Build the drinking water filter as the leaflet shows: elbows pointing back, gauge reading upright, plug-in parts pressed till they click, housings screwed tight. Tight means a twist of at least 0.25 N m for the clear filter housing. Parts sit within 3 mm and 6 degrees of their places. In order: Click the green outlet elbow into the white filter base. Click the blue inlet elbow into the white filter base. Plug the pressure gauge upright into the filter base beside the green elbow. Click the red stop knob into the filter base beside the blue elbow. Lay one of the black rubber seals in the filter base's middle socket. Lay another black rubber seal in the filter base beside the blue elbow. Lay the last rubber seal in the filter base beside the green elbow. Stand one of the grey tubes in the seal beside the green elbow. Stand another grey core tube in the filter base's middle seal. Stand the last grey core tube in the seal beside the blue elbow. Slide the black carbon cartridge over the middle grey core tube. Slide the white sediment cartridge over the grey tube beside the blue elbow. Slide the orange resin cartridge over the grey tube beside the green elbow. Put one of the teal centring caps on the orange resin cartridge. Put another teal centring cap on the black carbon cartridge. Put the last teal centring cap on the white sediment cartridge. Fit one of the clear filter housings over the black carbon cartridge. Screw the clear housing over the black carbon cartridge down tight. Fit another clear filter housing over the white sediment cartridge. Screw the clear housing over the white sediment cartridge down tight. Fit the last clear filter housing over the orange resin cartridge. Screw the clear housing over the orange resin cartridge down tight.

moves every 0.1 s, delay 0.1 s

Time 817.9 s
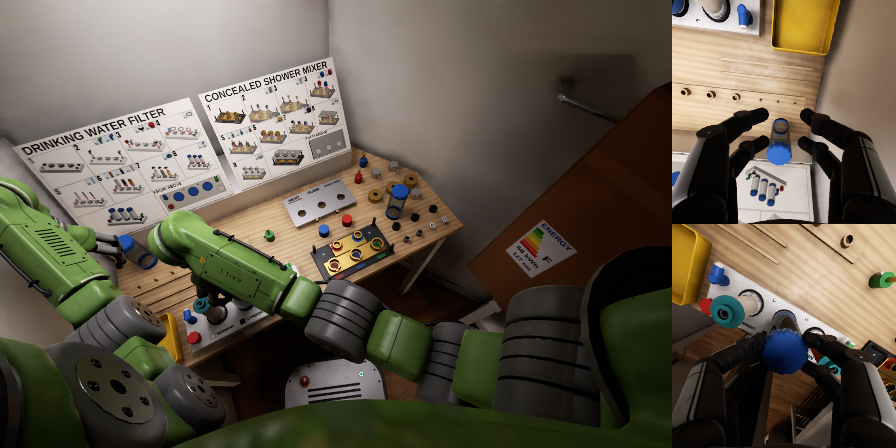C559 R432668302500600500566500575038t519473646i518527646m482527646r482474646e502610269 L358658312501600500416501445034t519525647i518475646m482475646r482525647e416613264

R502498499500550500500t500520493i500472489m500471489r500528489
R502498499500550500500t500522492i500470488m500470488r500530488
R502498499501550500500
R502498499501550500500
R502498499500549500500
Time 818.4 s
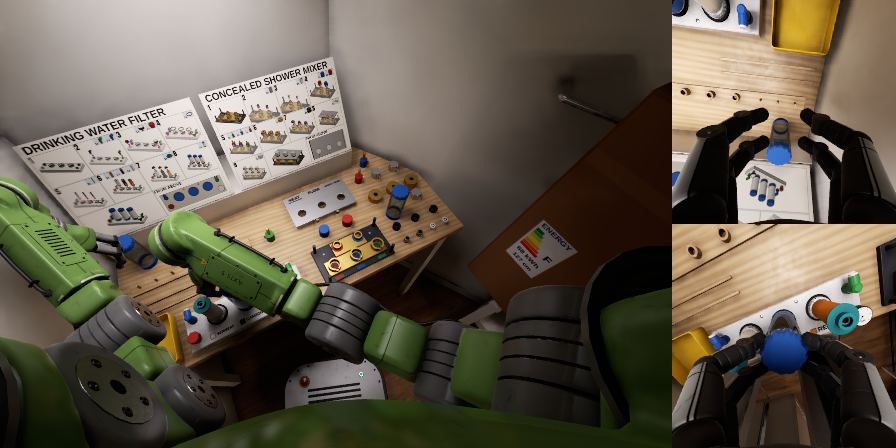C559 R432668302500600500600500493038t519473646i518527646m482526646r482474646e502614269 L358658312501600500416501445034t519525647i518475646m482475646r482525647e416613263

R502498499500549500500
R502498499500550500500
R502498499500550500500
R502498499500550500500
R502498499500550500500
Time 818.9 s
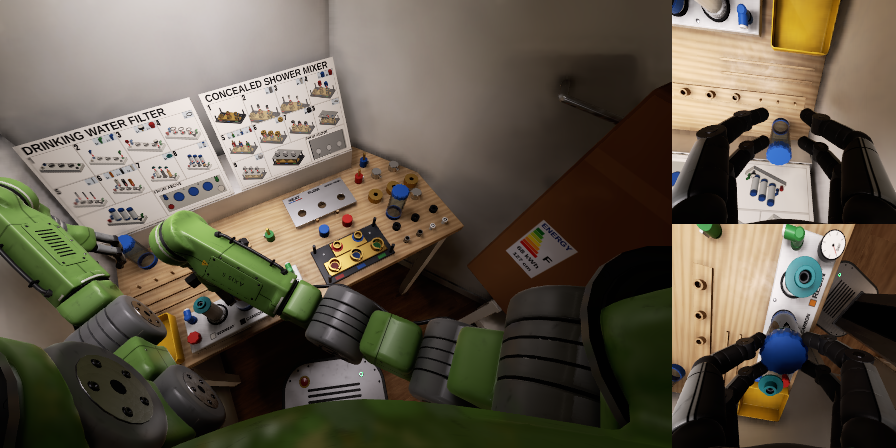C559 R432668303500600500556500417038t519473646i518527646m482526646r482474646e502617269 L358658312501600500416501445034t519525647i518475646m482475646r482525647e416613263

R502499499500550500500
R502498499500550500500
R502498499500549500500
R502499499500549500500
R502499499500550500500
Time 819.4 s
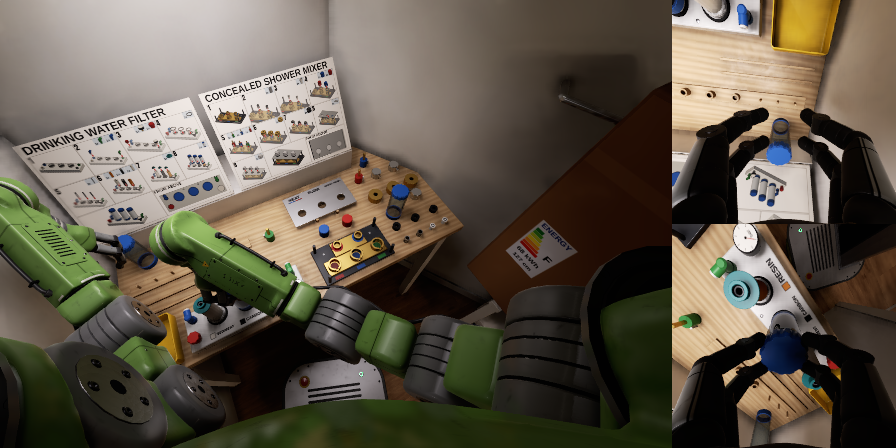C559 R433668303500600500469500405038t519474646i518527646m482526646r482474646e502620270 L358658312501600500416501445034t519525647i518475646m482475646r482525647e416614263

R502498498500550500500
R502498498500549500500
R502499498500549500500
R502499498500550500500
R502498498500550500500
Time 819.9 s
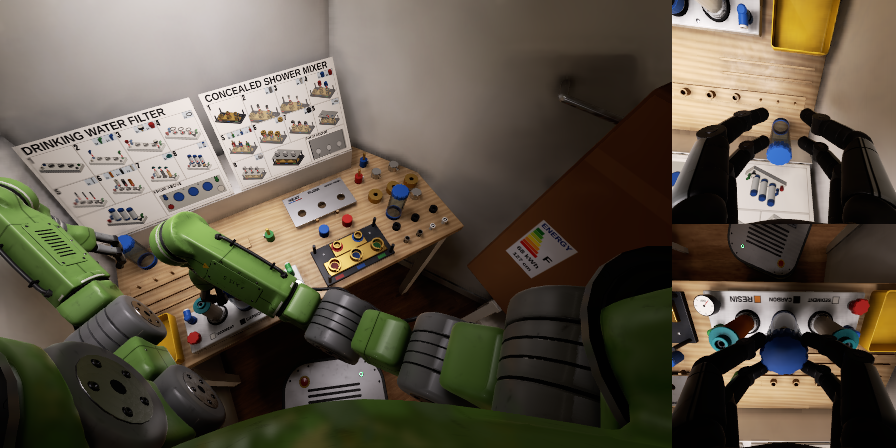C559 R433668302500600500406500467038t519474646i518527646m482527646r482474646e501623270 L358658312501600500416501445034t519525647i518475646m482475646r482525647e416613263

R502499498500550500500
R502499498500550500500t499521492i501470488m501470488r501529488
R502499499500550500500i501470488m501470488r501529488
R501499498500550501500i501470488m501470488r501529488
R501499499500544501500i501470488m501470488r501529488
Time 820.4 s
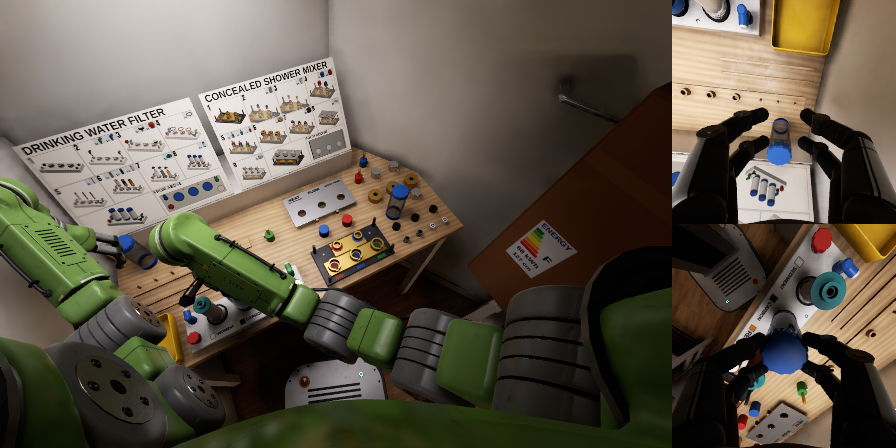C559 R433668302500600500416499554038t519474646i518527646m482527646r482474646e500625270 L358658312501600500416501445034t519525647i518475646m482475646r482525647e416613263

R501499499500534500500i501470488m501470488r501529488
R501499499500522500500i501470489m501470488r501529489
R501499499500510500500t499518494i502474490m502474490r502525491
Rt499514496i502480493m502480493r502520494
Ri502480494m502480494r502520494
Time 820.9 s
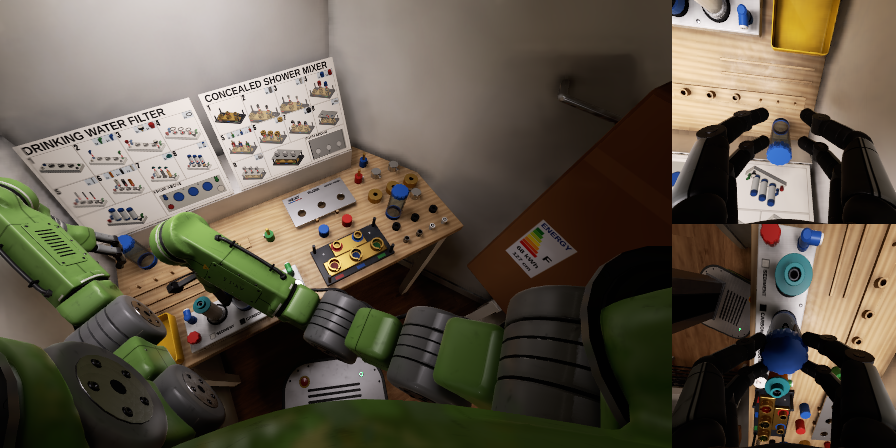C559 R432668302500600500440500580038t519473646i518527646m482527646r482474646e500625270 L358658312501600500416501445034t519525647i518475646m482475646r482525647e416613264

Ri502480494m502480494r502520494
Ri502479493m502479493r502520493
Ri502479493m502479493r502520493
Ri502480493m502479493r502520493
Ri502480493m502480493r502520493
Rt500507498i501489497m501489497r501510497
Rt500499500i500499500m500499500r500500501
Ri500501500m500501500r500499500
Rt500499500i500501500m500501500r500499500
Rt500499500i500502500m500502500r500499500
Rt500498500i500502500m500502500r500498500
Rt500494500i500506500m500507500r500494500
Rr500493500
Rm500504500r500495500
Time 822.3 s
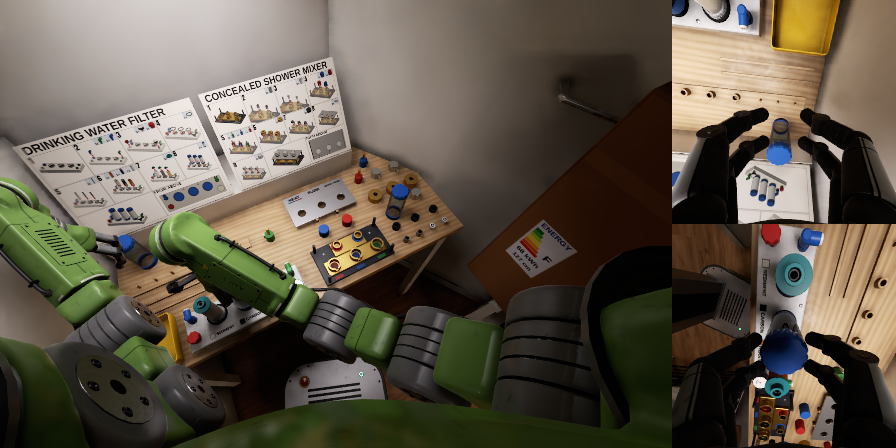C559 R432668302500600500440500580052t519466646i518534646m482534646r482467646e500625270 L358658312501600500416501445034t519525647i518475646m482475646r482525647e416613264

Rr500498500
R501499499500494500500
R501499499500484500500
R501499499500470500500
R501499499500457500500
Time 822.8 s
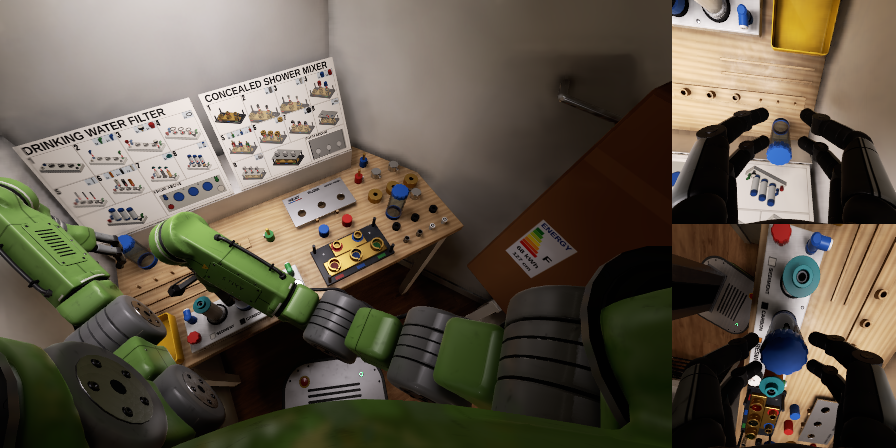C559 R432668302500600500423500564055t519465646i518535646m482535646r482465646e500625270 L358658312501600500416501445034t519525647i518475646m482475646r482525647e416613264

R502499499500449500500
R502499499500447500500
R502499499500447500500
R502499499500446500500
R502500499500446500500
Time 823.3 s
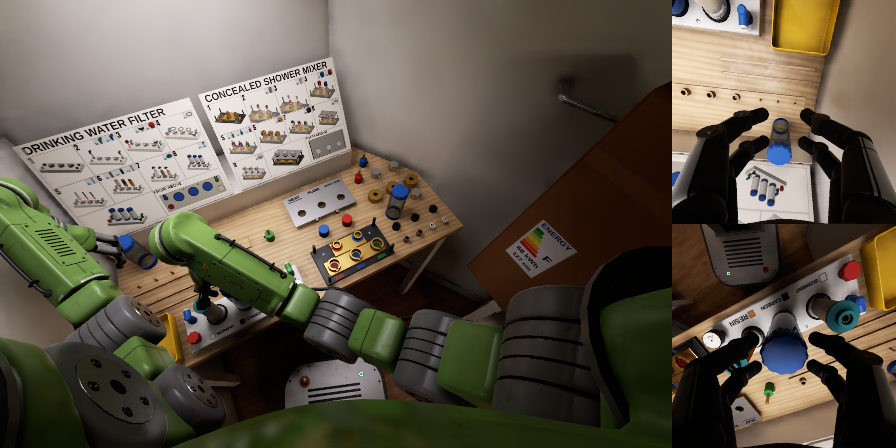C559 R433668302500600500404500474055t519465646i518535646m482535646r482465646e501623270 L358658312501600500416501445034t519525647i518475646m482475646r482525647e416613264

R501499499500446500500
R501500499500447500500
R501499499500447500500
R501499499500446500500
R501499499500446500500
